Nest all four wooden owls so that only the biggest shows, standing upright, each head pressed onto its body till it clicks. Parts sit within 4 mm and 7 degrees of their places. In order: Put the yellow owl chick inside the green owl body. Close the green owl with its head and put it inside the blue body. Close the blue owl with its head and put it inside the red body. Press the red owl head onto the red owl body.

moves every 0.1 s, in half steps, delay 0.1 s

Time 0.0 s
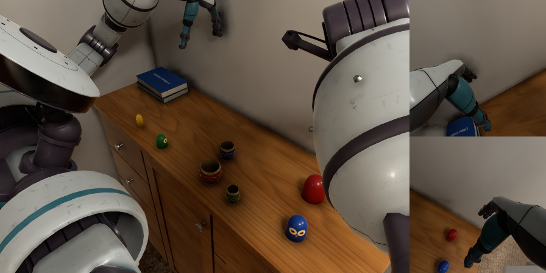C537 R568584364500600500576500566119t521487652i530630654m506630655e525552236 L497578479500600500425500434119t521514652i530370654m506370654e402595511

hold
B500498500
B499494501
B499489502
B498483503
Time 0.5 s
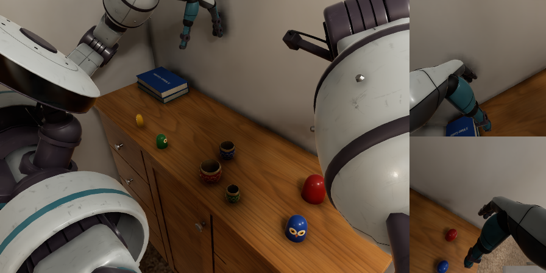C537 R568584364500600500575500566119t521487652i530630654m506630655e525552235 L497578478500600500425500434119t521514652i530370654m506370654e402595511

B498477503
B497472504
B497469505
B497466505
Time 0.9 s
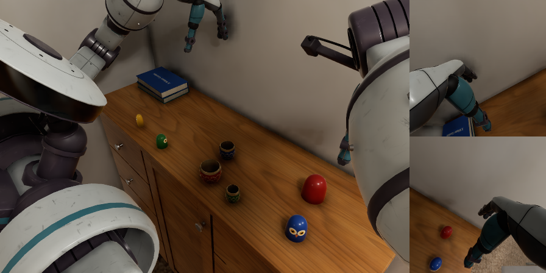C537 R574584357500600500575500566119t521487652i530630654m506630655e531552229 L501578471500600500425500433119t521514652i530370654m506370654e405595503

B497464505
B496463506
B496463506
B496464505
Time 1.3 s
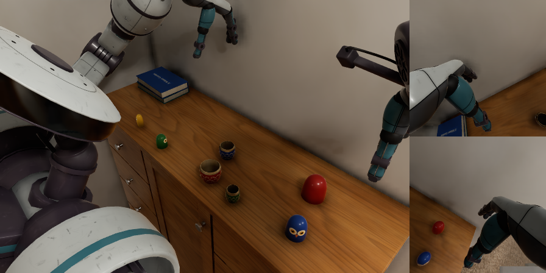C537 R583584347500600500574500568119t521487652i530630654m506630655e542552219 L508578460500600500426500432119t521514652i530370654m506370654e411595491

B497466505
B497469505
B497473504
B498477503
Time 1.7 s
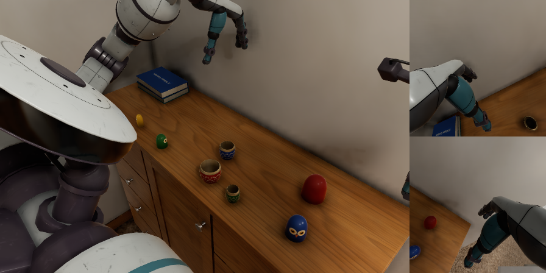C537 R591584338500600500573500569119t521487652i530630654m506630655e552552209 L515578450500600500427500431119t521514652i530370654m506370654e418595480

B498482503
B499487502
B499493501
hold
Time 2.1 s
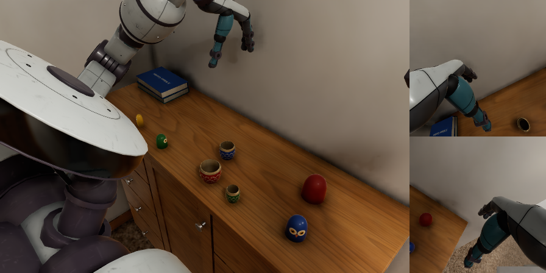C537 R595584334500600500572500569119t521487652i530630654m506630655e558552204 L518578445500600500428500431119t521514652i530370654m506370654e421595473

hold
hold
hold
hold
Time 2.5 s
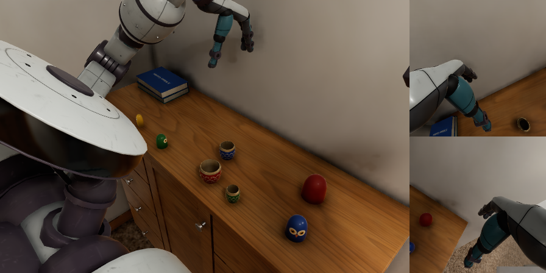C537 R594584334500600500572500569119t521487652i530630654m506630655e558552204 L518578445500600500428500431119t521514652i530370654m506370654e421595473

E502498
E518485
E545463
E569443
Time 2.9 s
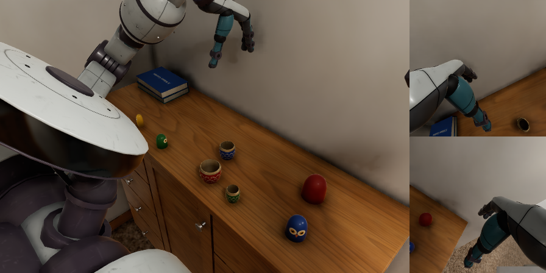C537 R595584334500600500572500569119t521487652i530630654m506630655e558552204 L518578445500600500428500431119t521514652i530370654m506370654e421595473

E575437
E558451
hold
hold
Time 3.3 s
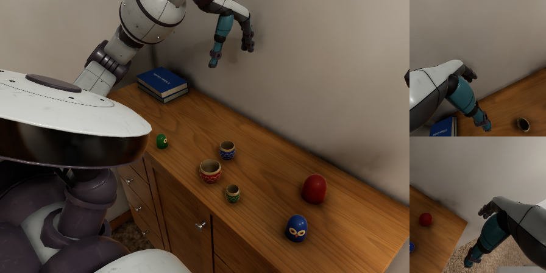C537 R595584334500600500572500569119t521487652i530630654m506630655e558552204 L518578445500600500428500431119t521514652i530370654m506370654e421595473

hold
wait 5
Li501500500m501500500
Li503500500m502500500
Lm503500500
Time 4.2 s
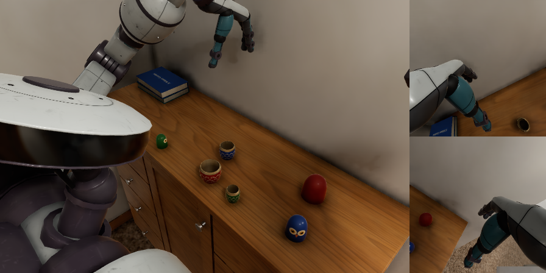C537 R595584334500600500572500569119t521487652i530630654m506630655e558552204 L518578445500600500428500431119t521514652i530371654m506370654e421595473

Li503499500
hold
hold
hold
L491504501500514500500i500503501m500501500e469498504
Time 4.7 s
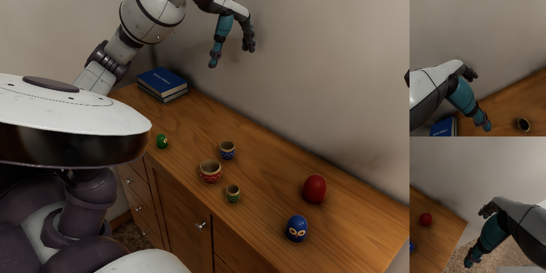C537 R595584334500600500572500569119t521487652i530630654m506630655e558552204 L518578445500600500428500431119t521514652i534370653m509370654e421595473

L479510504500530500500t500496501i500507501m500504500e432496506
L456520510500536500500t500493501i500510501m500508500e396496506
L439530514499536498500t500490501i500510500m500510500e384510502
L429534516499536498500t500490501i500510500m500511500e386530498
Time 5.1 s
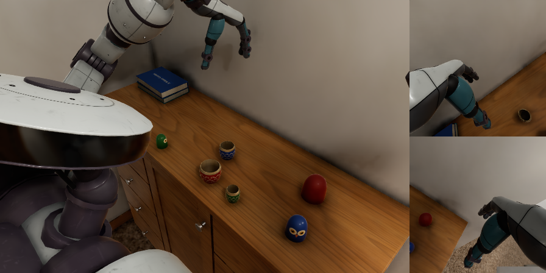C537 R595584334500600500572500569119t521487652i530630654m506630655e558553203 L512582446499600501416500446111t522508653i534379655m509375654e410594474

L429534516497536499500t500489500i500510500m500511500
L429538516497536499500t500489500i500511500m500511500
L429538516497536499500t500489500i500511500m500511500
L428538514498536501500t500490500i500511500m500511500
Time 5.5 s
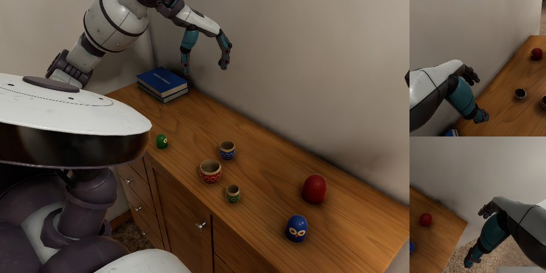C537 R595584334500600500572500569119t521487652i530630654m506630655e558553203 L499588449500600501406500467088t522497653i534390655m509387654e388601473

L429536516498536501500t500490500i500511500m500511500
L430536517498536501500t500490500i500511500m500511500
L430536517498536501500t500490500i500511500m500512500
L429536516498536501500t500491500i500505500m500512500
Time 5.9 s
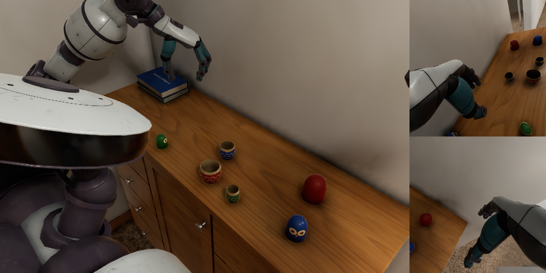C537 R595584334500600500572500569119t521487652i530630654m506630655e558553203 L483597452500600501400500496059t522483653i534405655m509403655e368607468

L429536516498536501500t500491500i500505500m500505500
L426536515498536501500t500492500i500504500m500504500
L428536514498536501500t500495499i500506499m500503499
L428538514498536501500t500501500i500502500m500501500
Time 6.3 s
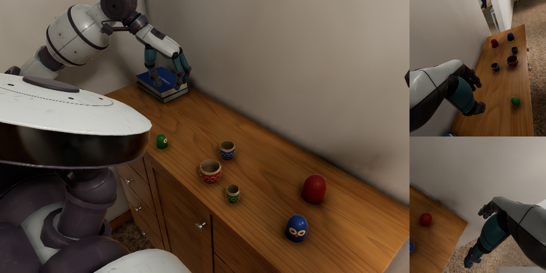C537 R595584334500600500572500569119t521487652i530630654m506630655e558553203 L468604455500600500403500522041t522473653i534412655m509411654e349608460

L428538514498536501500t500499500m500501500
L429536513500536500500t500492499i499503500m500503500
L432536513500534500500t500499500i500499500m500501500
L435540514498520501500t499500500i500499500
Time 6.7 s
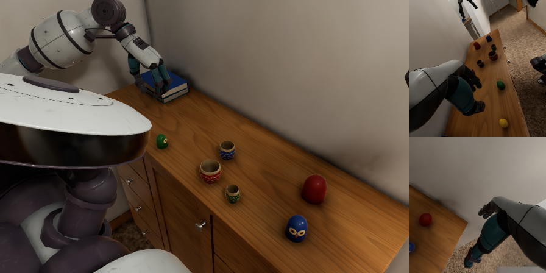C537 R595584334500600500572500569119t521487652i530630654m506630655e558553203 L453612458501600501412501547034t522469653i533415655m509414654e334603450

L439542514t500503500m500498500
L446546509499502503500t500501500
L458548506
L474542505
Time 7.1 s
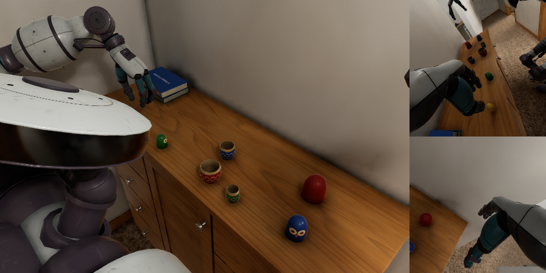C537 R595584334500600500572500569119t521487652i530630654m506630655e558553203 L441621460500600500415500553038t521471653i534413655m509413654e322594439

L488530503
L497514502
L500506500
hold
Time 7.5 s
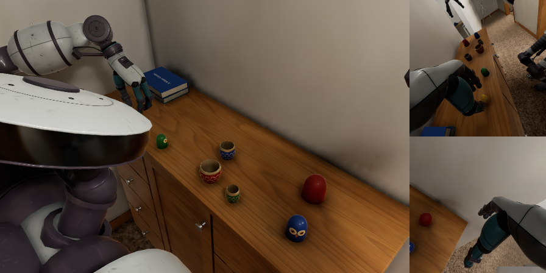C537 R595584334500600500572500569119t521487652i530630654m506630655e558552204 L439627461500600500415500553038t521471653i534413655m509413654e318591435

hold
L502498499
L509498492500498500500
L518498481500496500500
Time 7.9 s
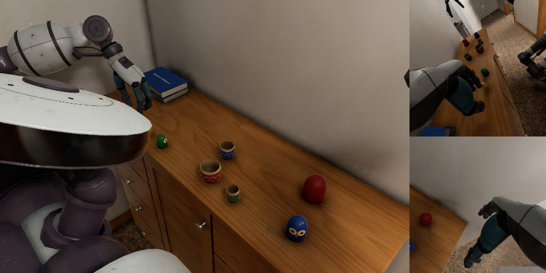C537 R595584334500600500572500569119t521487652i530630654m506630655e558552204 L439627461500600500415500552038t521471653i534413655m509413654e318591435

L532498465500496500500
L540496452500496500500
L536496457500496500500
L525498469499496498500
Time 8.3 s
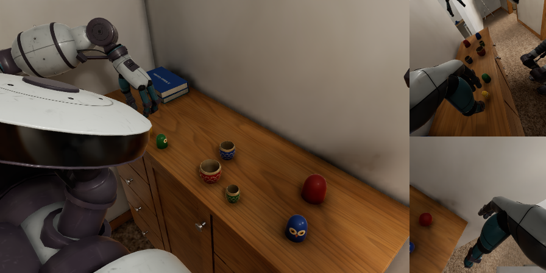C537 R595584334500600500572500569119t521487652i530630654m506630655e558552204 L446626453499600500413500550038t521471653i534413655m509413654e320593437

L512500485
hold
L500500500
hold
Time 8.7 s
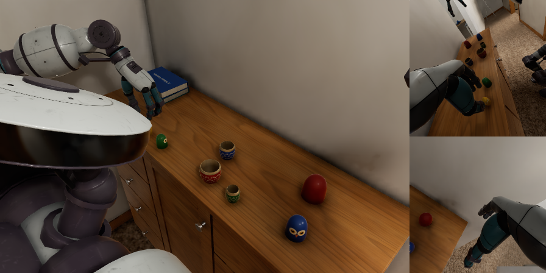C537 R595584334500600500572500569119t521487652i530630654m506630655e558552204 L448626450500600500413500549038t521471653i534413655m509413654e322594439

L501502502
L501516502
L502530503t500499500i500502500m500501500
L502540503t500496500i500505500m500504500
L501544502i500505500
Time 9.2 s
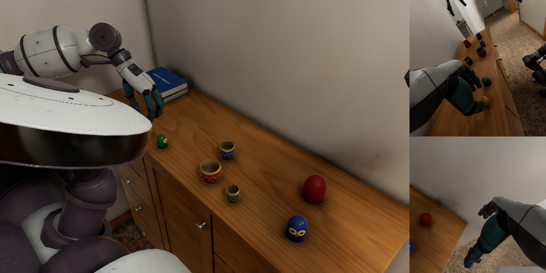C537 R595584334500600500572500569119t521487652i530630654m506630655e558552204 L449629450500600499413501549038t521471653i534413655m509413654e321593438

L500538500t500496500i500505500m500504500
L499530498t500497500i500505500m500504500
L499518498t500497500i500505500m500504500
L499510498t500497500i500505500m500504500
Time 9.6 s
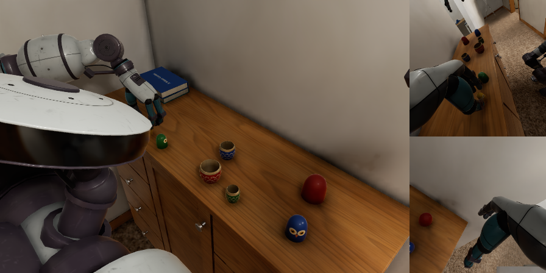C537 R595584334500600500572500569119t521487652i530630654m506630655e558552204 L449637451500600499413501549028t522466653i534420655m509418654e321592437

L500504500t500497500i500505500m500504500
Lt500496500i500505500m500504500
Li500506500m500504500
Lt500496500i500506500m500504500
